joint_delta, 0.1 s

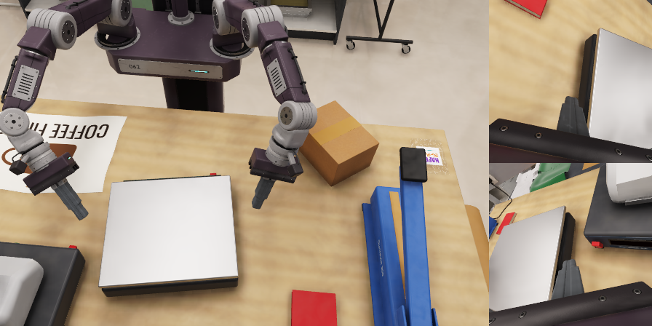R joints 9 63 56 55 49 -63, 681 -122 103, 46 55 -70, 45 -82 -36, 0. L joints 22 56 55 26 60 -27, 610 307 109, 31 -27 -91, 7 -95 31, 0. Torso joints 671. Camera 1172 304 1003, -61 -4 -79, -9 100 2

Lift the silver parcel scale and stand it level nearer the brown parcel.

R508545466551493444500 L498525484521478489500
